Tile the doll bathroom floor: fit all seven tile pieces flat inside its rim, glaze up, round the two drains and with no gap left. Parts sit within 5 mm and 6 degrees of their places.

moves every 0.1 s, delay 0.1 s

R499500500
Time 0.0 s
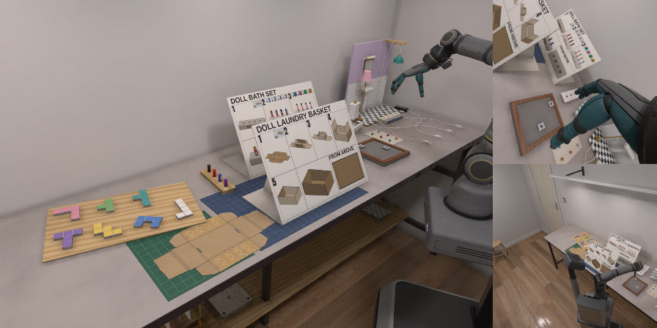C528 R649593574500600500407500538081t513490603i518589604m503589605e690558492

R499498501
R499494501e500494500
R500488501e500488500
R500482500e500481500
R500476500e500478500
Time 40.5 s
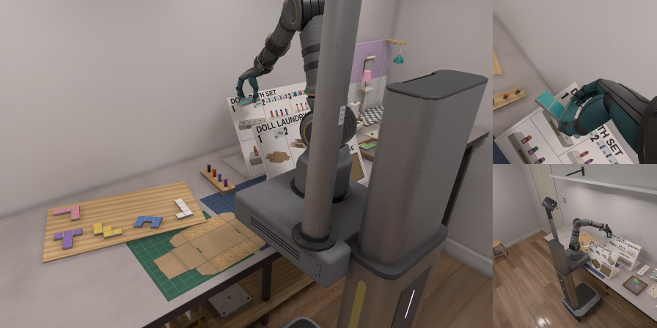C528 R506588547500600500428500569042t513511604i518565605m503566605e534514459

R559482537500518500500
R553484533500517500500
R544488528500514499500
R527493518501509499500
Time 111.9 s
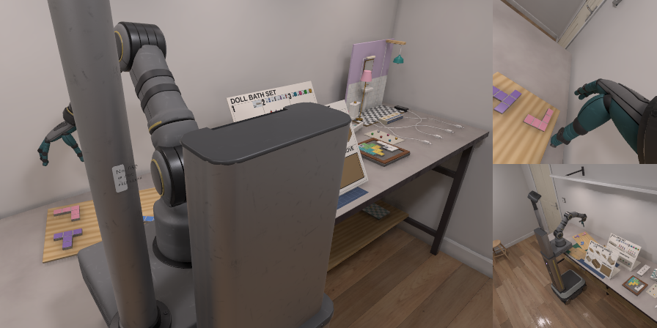C528 R371617467501600500404501474081t513491604i517587605m503588605e445535429

R486567503500488501500
R495567501501488501500
R500556500501492501500
R501542500
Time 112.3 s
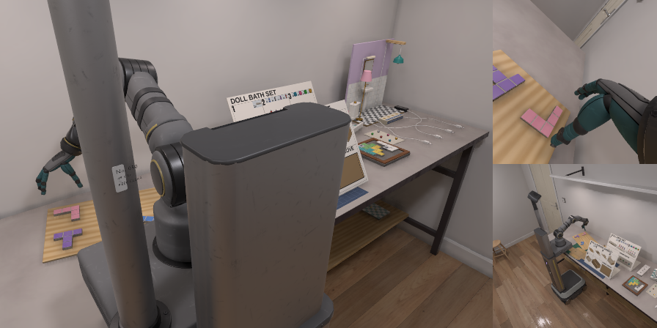C528 R367641467500600499408500460081t513491604i517587605m503588605e439552437

R501526500
R501516500
R500508501
R500504501
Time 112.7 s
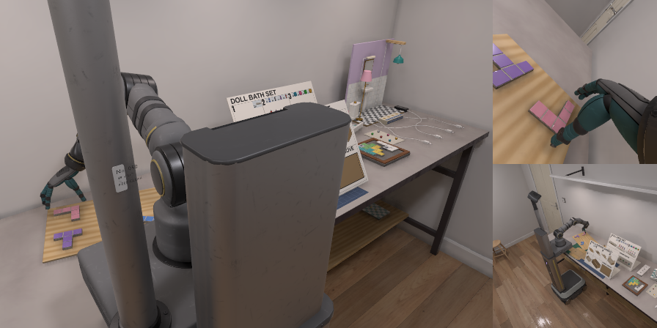C528 R367648467500600500408500460081t513491604i517587605m503588605e438557439

hold
hold
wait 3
R501499500
R501498499
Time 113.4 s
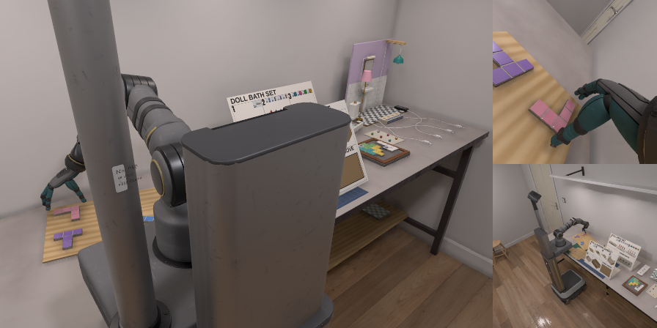C528 R367649467500600500408500460081t513491604i517587605m503588605e438558439

hold
hold
hold
R498504501
R496509502
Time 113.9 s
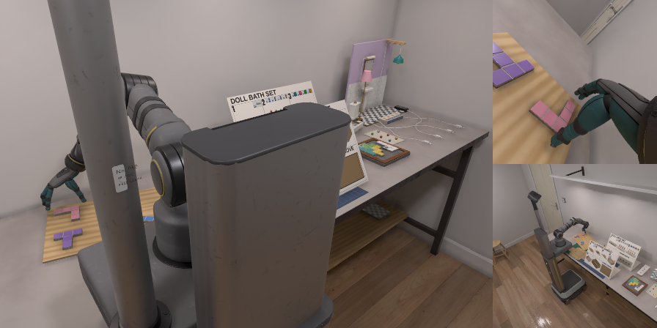C528 R367649467500600500408500460081t513491604i517587605m503588605e438558439

R496514501
R499516501
R500513500
R500509500
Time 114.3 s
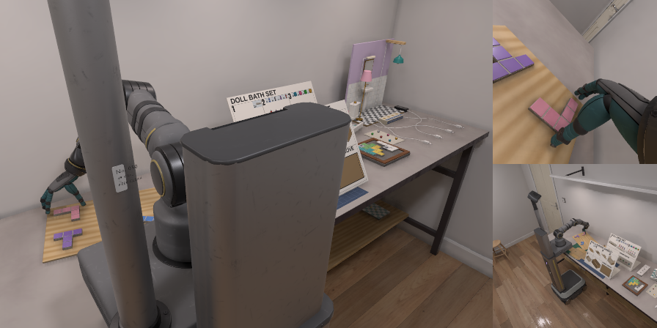C528 R366654468500600500408500460081t513491604i517587605m503588605e437563439

hold
hold
hold
R501500500t500508501i500493501m500495500
R501499500
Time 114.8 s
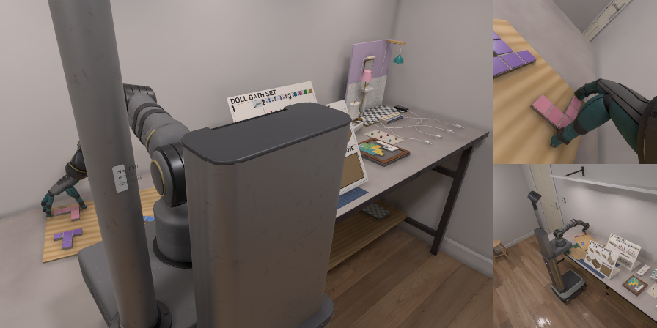C528 R366655468499600500408499460081t513491604i517587605m503588605e437563439

Ri500493500m501494500
Rt500505500i500495500m500494500
R500499500t500502500i500498500m500494500
Rt500499500i500501500m500494500
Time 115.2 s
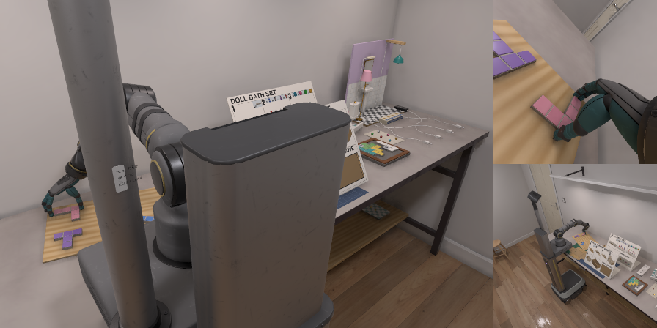C528 R366655467500600500408500460069t513499604i517580605m503581605e437563439

Rm500498500
Rt500507501i500496501
Rt500514501i500492501m500499501
Rt500517501i500490501m500497501
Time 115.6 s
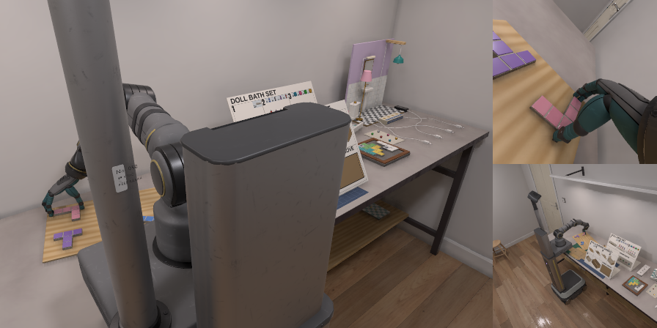C528 R366655467500600500408500460068t513498605i517579606m503579605e437563439

Rt500514500m500495500
hold
R500496500
R500491500
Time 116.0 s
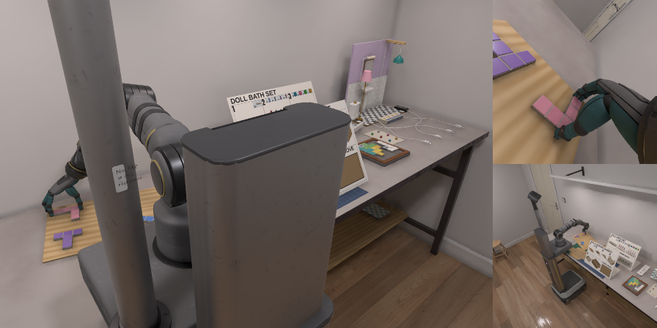C528 R366655467500600500408500460066t513500605i518579606m503579605e437563439

R501481500
R501472500500502500500
R504458499500506500500
R510450498500510500500
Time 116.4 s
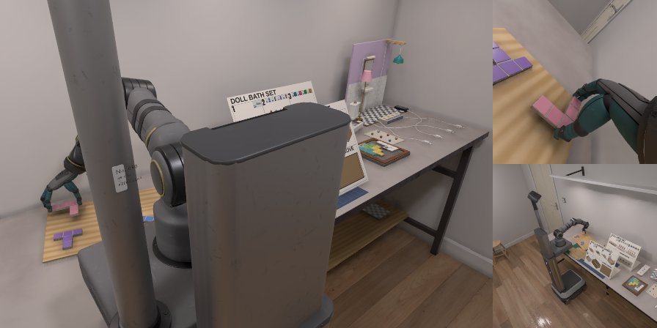C528 R366647467500600500408500461066t513500604i518579606m503579605e439555438

R526448496500513500500e523444484
R543454495499514500500e533442481
R559468495499515500500
R568481495499515500500
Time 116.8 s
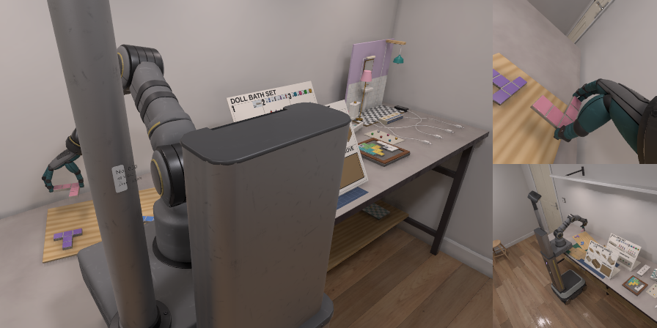C528 R376630466499600500403499477066t513500604i518579606m503579605e450535432

R572489496500515499500
R574492497500515499500
R574492496499516499500
R575492495499516500500
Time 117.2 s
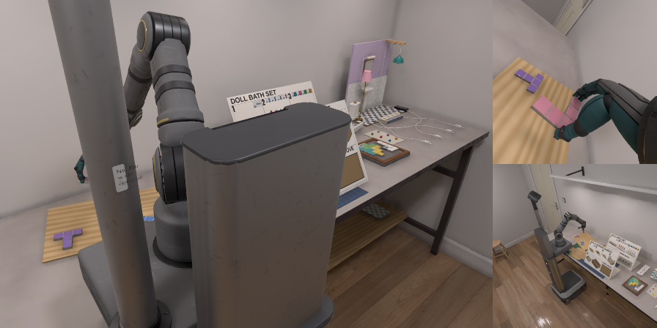C528 R402625465499600501400499496066t513500604i518579606m503579605e466523425

R575492494499515500500
R574492494499515500500
R573492495499515499500
R573492496499516499500
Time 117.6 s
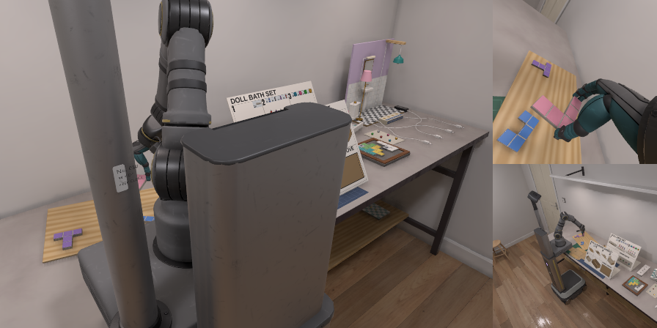C528 R429622463499600500401499516066t513500604i518579606m503579605e475515414

R573492496500516499500
R573491496500516500500
R574491496500515500500
R574491496499515500500
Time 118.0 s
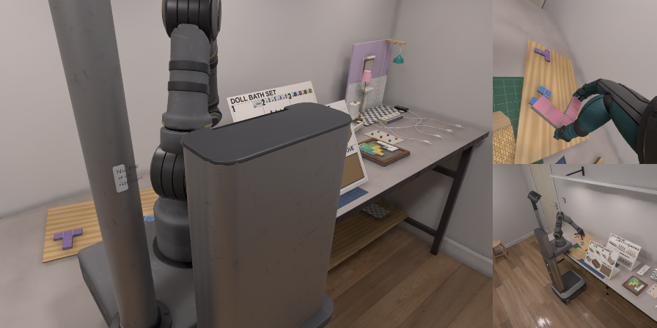C528 R456619462499600501406499535066t513500604i518579606m503579605e479512404

R573492496499515499500
R572491496499516499500
R573491495499516499500
R574491494499516500500
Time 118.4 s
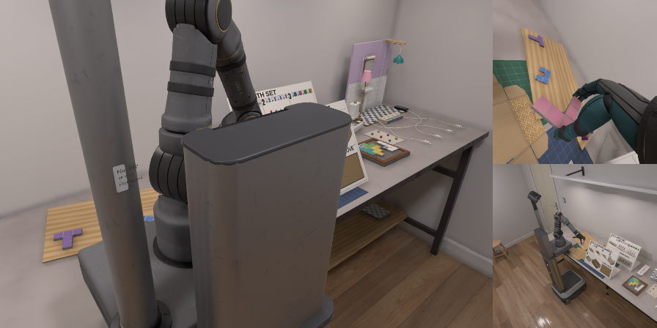C528 R482616460499600500415499553066t513500604i518579606m503579605e483512401

R574491494500515500500t501513501
R574492495500515499500
R573492495500516499500
R572492495499516499500
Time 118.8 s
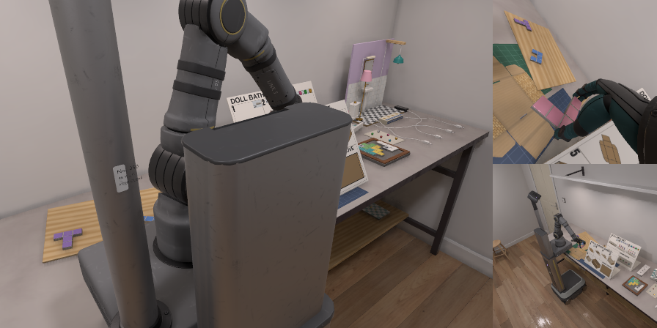C528 R509613458499600501427499568066t513500605i518579606m503579605e490514403

R572493495499516499500
R571493495500515499500
R565493496500514499500
R555493497500512499500
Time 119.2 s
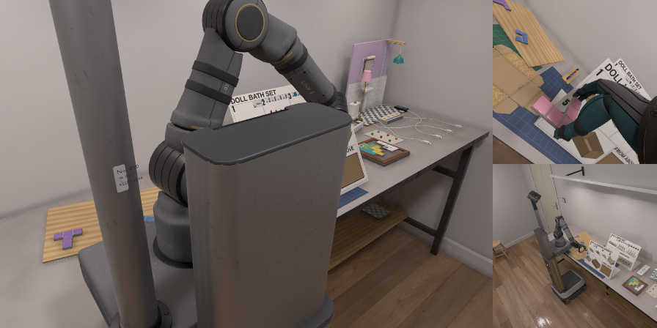C528 R535610456499600500442499581066t513500605i518579606m503579605e499518407

R534495499
R516498499
R503499500500501500500
hold
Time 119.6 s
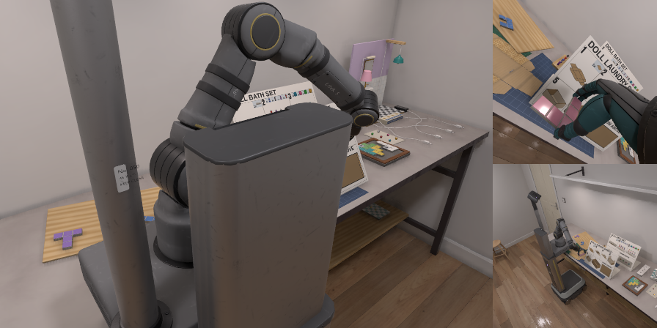C528 R547609456500600500449500586066t513500605i518579606m503579605e503520409

R499500501
hold
B499496500
B497488500
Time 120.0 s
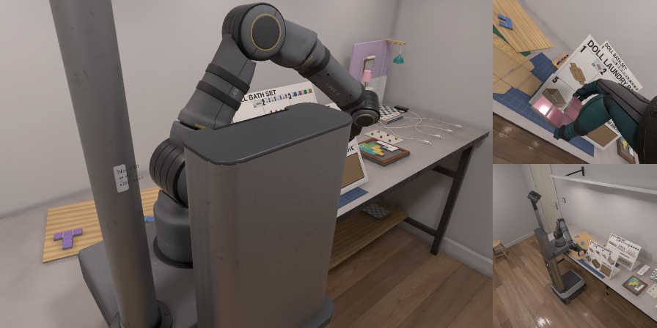C528 R548609456500600500449500586066t513500605i518579606m503579605e503520409

B495478500
R501500502500500500500 B494470500
B492462500
B490455500
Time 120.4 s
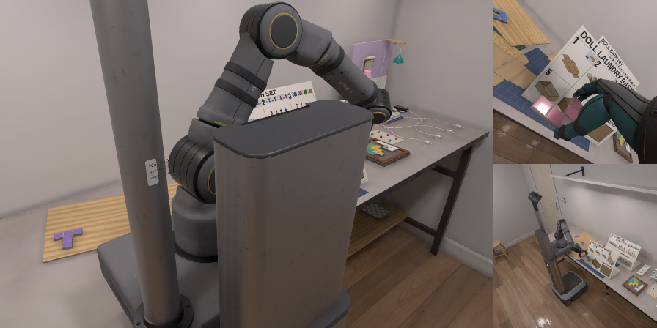C528 R559609461500600500449500586066t513500605i518579606m503579605e514520415

B489448500
B488443500
B487438501
B486435501
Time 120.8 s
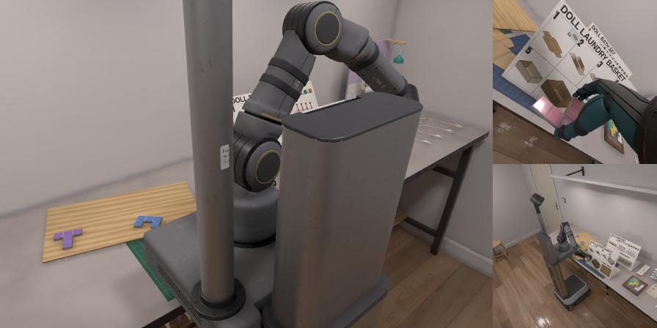C528 R581609473500600500449500586066t513500605i518579606m503579605e536520426

B485433500
B485431500
B485431500
B486433500
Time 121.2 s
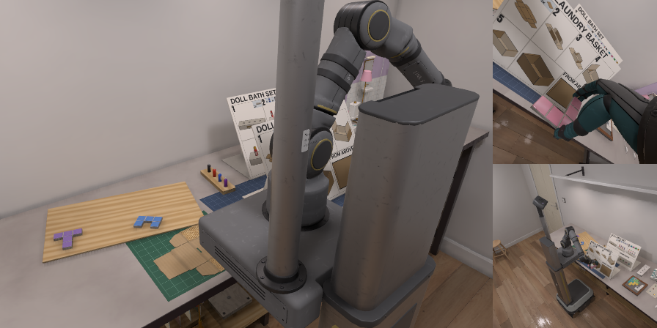C528 R604609485500600500449500586066t513500605i518579606m503579605e556520436

B486436500
B487439501
B488444501
B489450500
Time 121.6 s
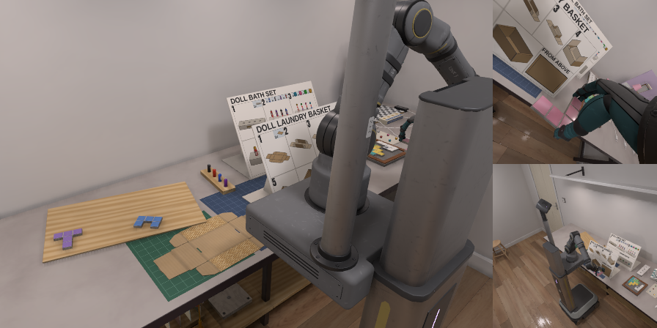C528 R629609498499600500449499586066t513500605i518579606m503579605e582520450

B491457500
B492464500
B494472500
B496481500
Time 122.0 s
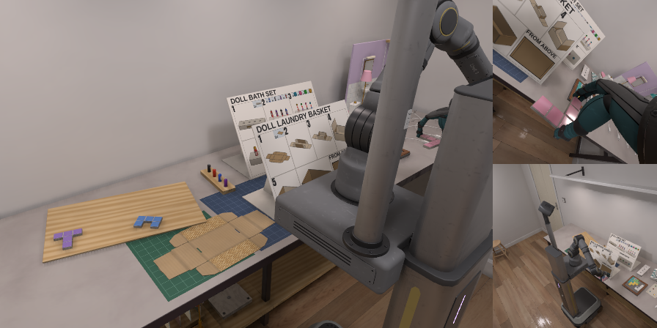C528 R647609507499600500449500586066t513500605i518579606m503579605e602520460

B498490500
hold
hold
hold
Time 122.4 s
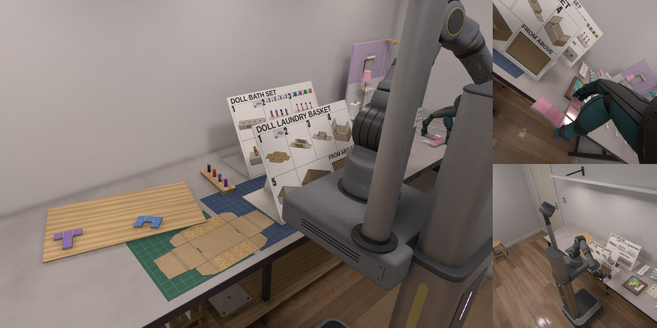C528 R649609508500600500449500586066t513500605i518579606m503579605e604520461

hold
hold
R500502510500505500500
R500505521500511500500
R500508534500517500500
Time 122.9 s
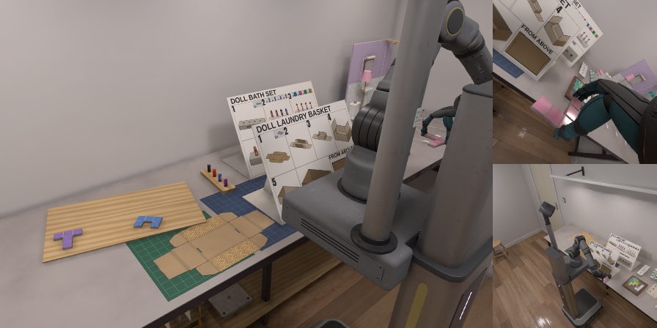C528 R649609510499600500452499588066t513500605i518579606m503579605e604521462

R501511543500522500500
R502512551500527499500
R503513556500530499500
R502515559500531499500
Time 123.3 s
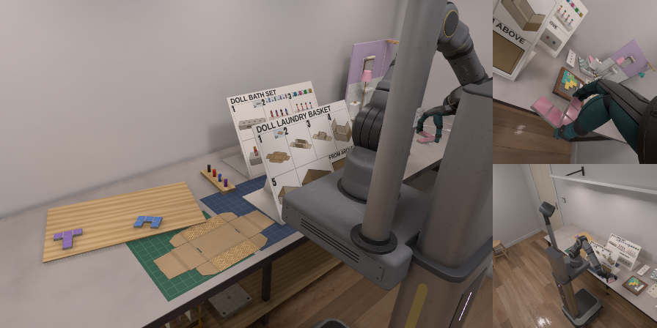C528 R649613525499600500479500598066t513500605i518579606m503579605e603523468

R502517560500532499500
R502516560500532499500
R503515559500533499500
R504516559501533499500
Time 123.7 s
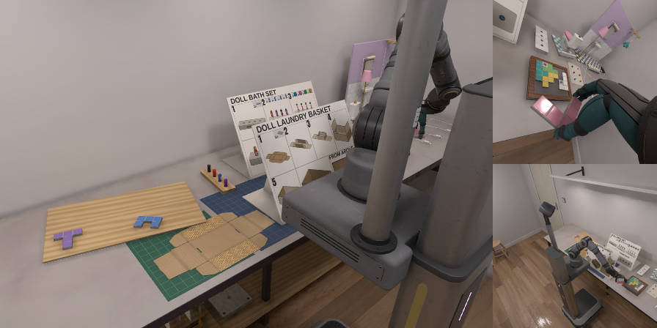C528 R650619547499600499518501598066t513500605i518579606m503579605e600530480

R504518559501532498500
R504524556501532498500
R503530551501532498500
R501540539501532498500
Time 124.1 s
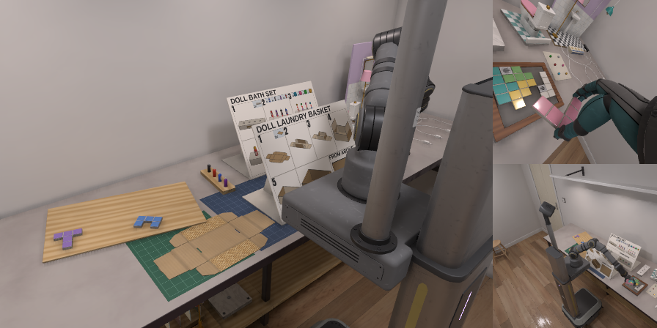C528 R652627567499600499556502583066t513500605i518579606m503579605e589548497

R499547527501530498500
R498546514501521498500
R498539506
R499527501
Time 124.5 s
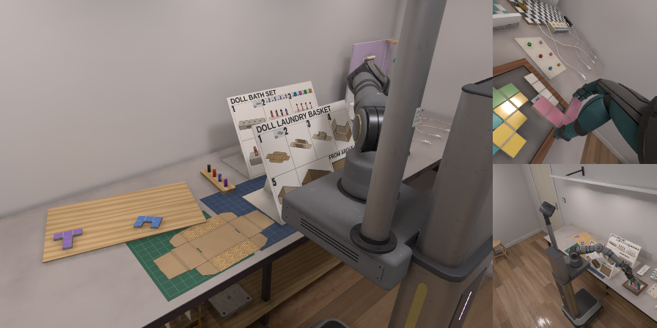C528 R651643576500600499579500561066t513500605i518579606m503579605e584569504

R500516500
R500508499
hold
hold
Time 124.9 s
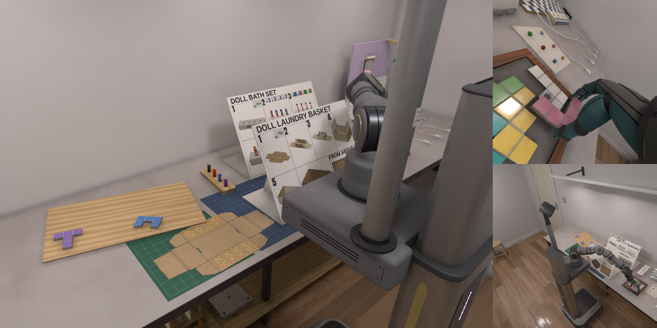C528 R651649576501600500580500560066t513500605i518579606m503579605e585572504

hold
R499500500
R498501501500501500500
R497503501501502500500
R497504502
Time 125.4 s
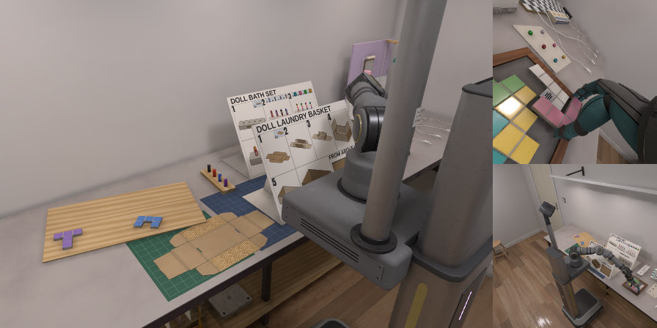C528 R651650576501600500581499559066t513500605i518579606m503579605e584573504

R498504501501501500500
R499504501
hold
R499501500
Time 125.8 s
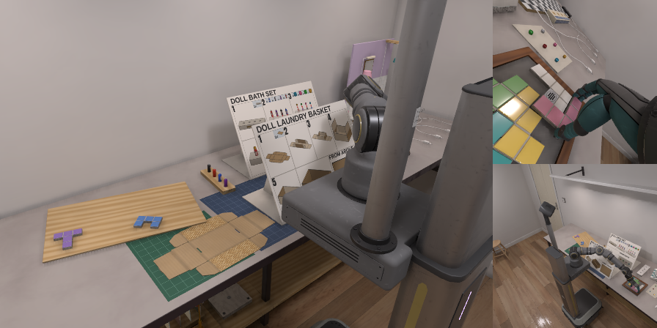C528 R650651577501600501581499559066t513500605i518579606m503579605e584574504

hold
hold
Rt499513500i499491500m501496500
Rt499510500i499493500m501497500
Rt500503500i500498500m500499500
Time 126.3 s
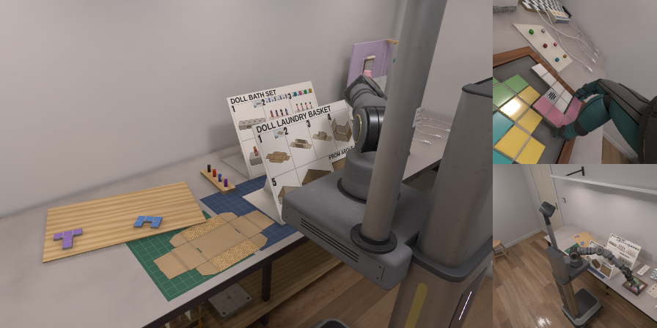C528 R650652577501600501581499559066t513500605i517578605m504579605e584574504

R499499500t501500500i500501500m500501500
R499498500t501499500i500502500
R499497500t500498500i500502500m500502500
Rt500498500i500502500m500503500
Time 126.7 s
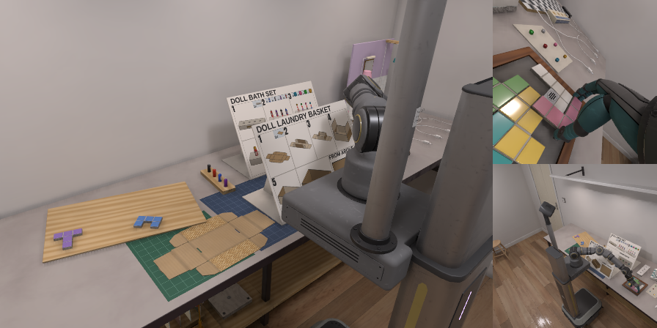C528 R650651577501600501581499559070t513498604i517581605m504581605e584573504

Rt500496500i500504500m500504500
Ri500503500m500504500
hold
Rm500501500
R500499499t500499500i500501500
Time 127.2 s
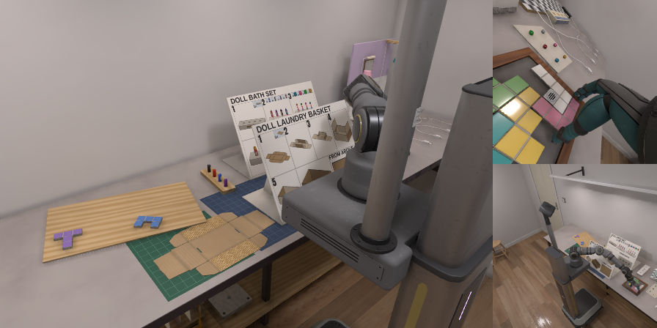C528 R650651577501600501581499559078t513494604i517584605m503585605e584573504

R502496496502500496500
R503494494505500493500
R503498495504500493500
R503504498
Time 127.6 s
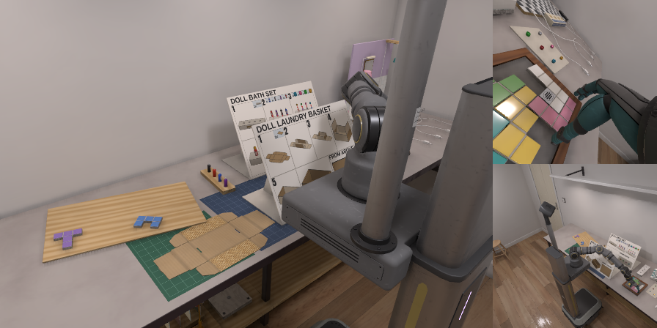C528 R651650575507600505581492558080t513493604i518585605m503585605e581570504

R503505502
R504503504
R504501503
R503499502
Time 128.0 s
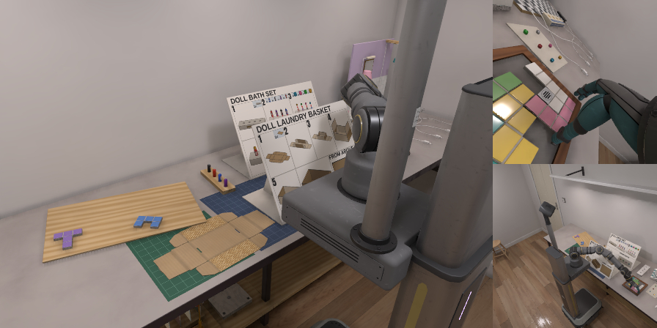C528 R653651576508600505581491558080t513493604i518585605m503585605e582573504

R501495500
R499491500
R499489500
R499487500t500499500i500502500m500502500
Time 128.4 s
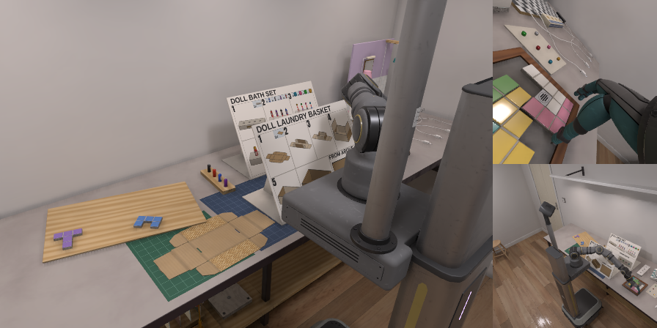C528 R653649576508600505581491558080t513493604i518585605m503585605e582572504

R499481499500499500500t500498500
R499472499500497500500m500502500
R500460499500492500500e500467495
R500451499500487499500e506457490
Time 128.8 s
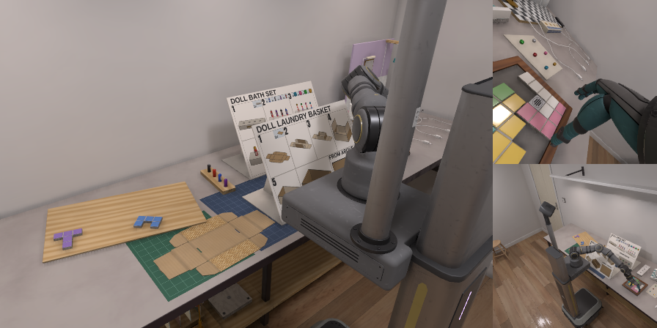C528 R653640576508600506578491562081t513491604i518587605m503587605e581564503

R498442499500483499500
R495436497500481499500
R487434494500480500500
R480436489499480500500
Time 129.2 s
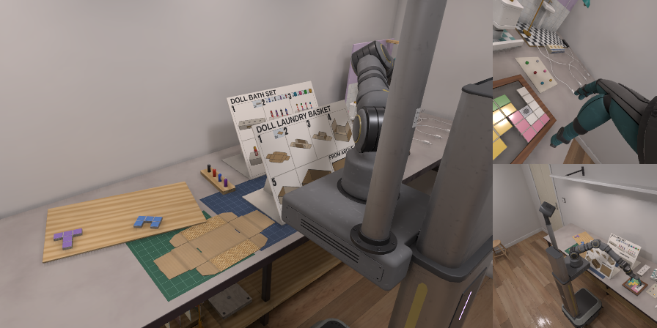C528 R651618575507599508562489577081t513491604i518587605m503587605e585544496

R471443485499480500500
R463450480499480500500
R454460477499480500500
R447468474499480500500
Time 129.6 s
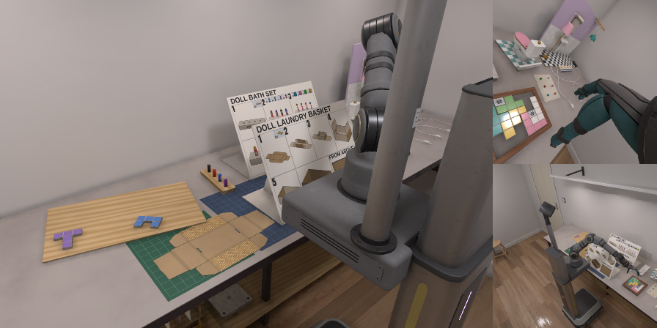C528 R639599568506599509541489591081t513491604i518587605m503587605e583527482

R443475472499480500500
R442479470499480500500
R442481470498479500500
R443482470498479500500
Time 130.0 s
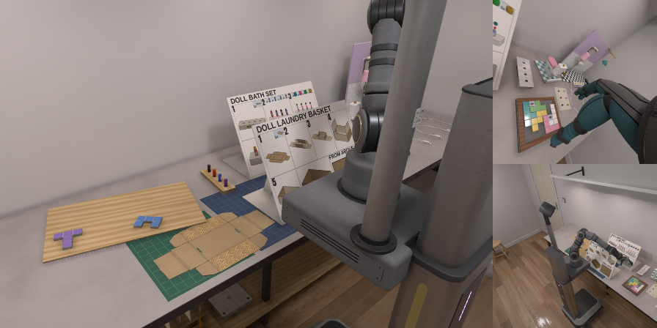C528 R619590557505599510517489598081t513491604i518587605m503587605e580515464

R442482471498480500500
R442481472498480500500
R442481472498480500500
R443482472498480500500
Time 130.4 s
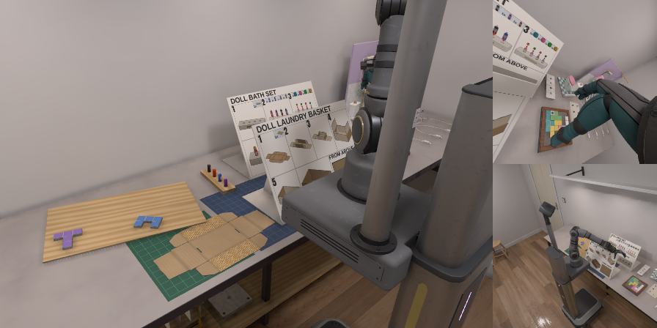C528 R598583547504599510491490599081t513491604i518587605m503587605e579510448

R443481471498480500500
R442480470498480500500
R441480470498480500500
R441480470498480500500
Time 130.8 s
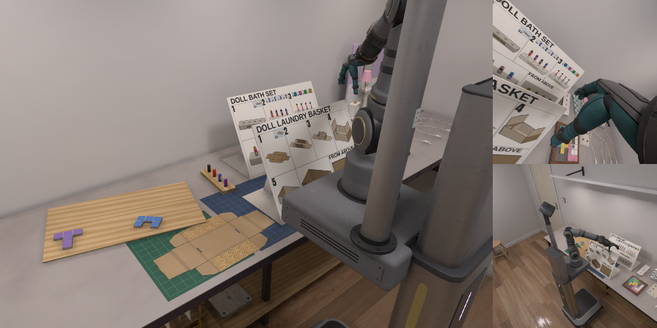C528 R578576535502599510466491594081t513491604i518587605m503587605e580510433

R441482471497480500500
R443484471497480500500
R442487471497480500500
R441489471498479500500
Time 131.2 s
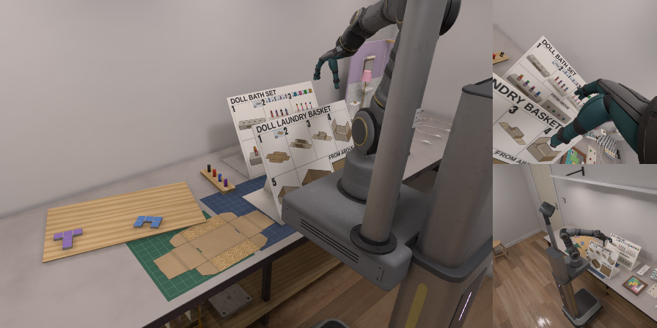C528 R557569524501600509444494582081t513491604i518587605m503587605e582512424

R440494470497479500500
R441498470497480500500
R441504470497480500500
R441508470498480500500
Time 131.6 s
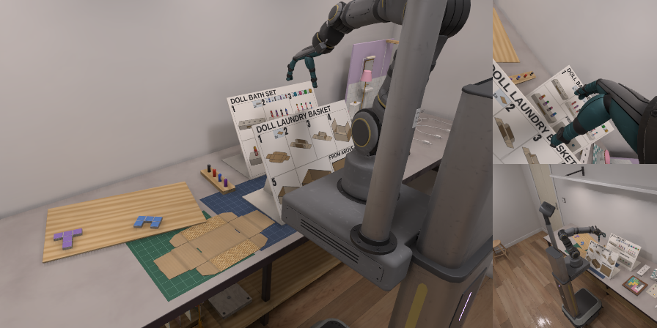C528 R536568513500600507424496565081t513491604i518587605m503587605e584512423

R441513470498480500500
R442517470497480500500
R442519471497480500500
R442520471497480500500
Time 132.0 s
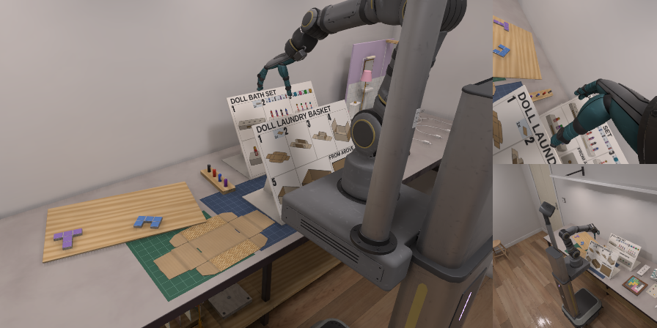C528 R515573501500600504410498544081t513491604i518587605m503587605e583511428

R443519472498480501500
R443519471498480501500
R443519471498480500500
R442520471497481500500
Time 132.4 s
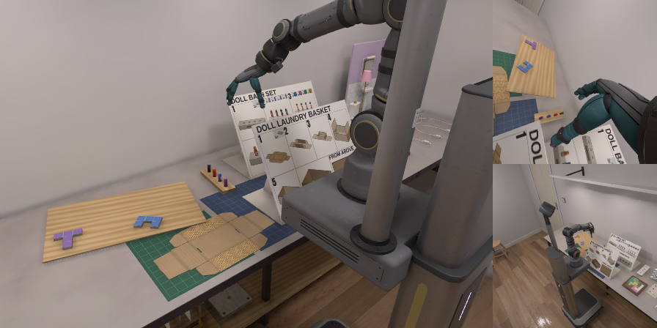C528 R494580490500600502402500520081t513491604i518587605m503587605e576510438

R441520473498486500500
R441519474499492501500
R442519473499497501500
R443519471
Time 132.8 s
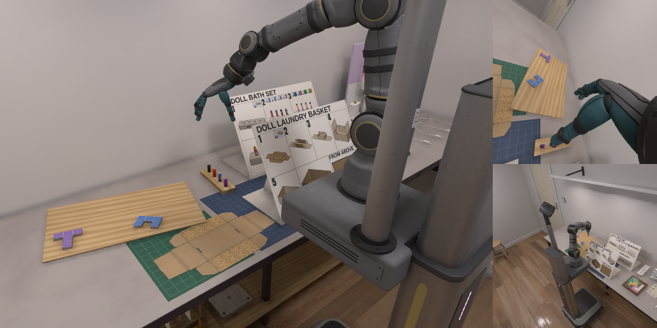C528 R474587480500600501400500507081t513491604i518587605m503587605e564512447

R443520471
R443521470
R444523471
R446526473
